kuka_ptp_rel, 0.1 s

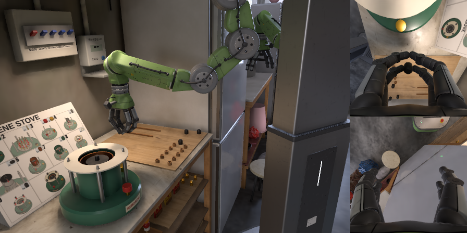R joints 14 -21 88 50 108 162 3, 466 -295 318, 0 0 -100, 0 100 0, 126, tips 18 -74 147, 18 74 147, -18 74 147, -18 -74 147. L joints 64 -15 52 71 128 137 -76, 254 547 181, 1 1 -100, 77 64 1, 0, tips 19 7 143, 18 -6 142, -18 -16 146, -18 15 146. Torso joints 843. Base. Camera -659 726 542, 87 -37 -33, -41 -91 -4

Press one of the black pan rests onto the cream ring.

L: PTP_REL {A1 2.34, A2 2.32, A3 0.45, A4 -2.51, A5 -0.39, A6 0.53, A7 -2.73}
L: SET_thumb({thumb_x 0.0, thumb_y -1.5, thumb_z -0.5})
L: SET_index({index_x 0.0, index_y 2.0, index_z -1.0})
L: SET_middle({middle_x 0.0, middle_y 2.0, middle_z -1.1})
L: SET_ring({ring_x 0.0, ring_y -2.0, ring_z -1.0})
